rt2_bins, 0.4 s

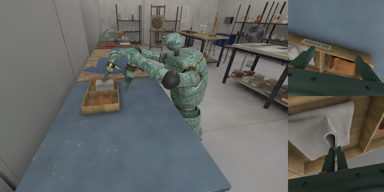R 759 -33 80, 48 23 -84, -11 97 21, 8. L 596 150 120, 29 -16 -94, 4 99 -15, 100. Base. Camera 645 997 525, -18 -84 -51, -98 20 1

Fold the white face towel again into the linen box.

0 128 163 99 128 129 126 243 80 166 136 134 139 129 0 128 128 128
